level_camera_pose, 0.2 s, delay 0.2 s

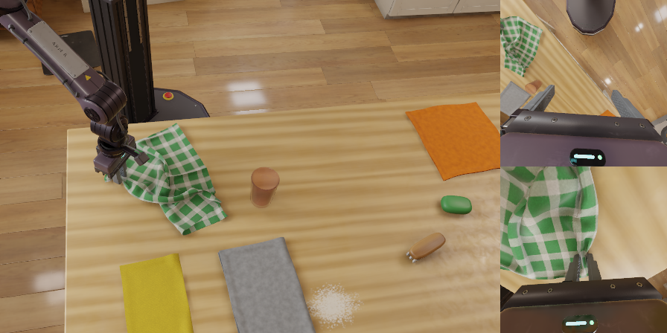R -234 1088 739, 0 100 0, -44 0 -90, 13. L 162 671 1056, 0 100 0, 55 0 83, 110. Camera 1101, 8 80 59, 100 -10 0
R441772435500600500456500410013 L541668514500600500555500583110

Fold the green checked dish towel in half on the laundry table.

R443772437496600494457493410000
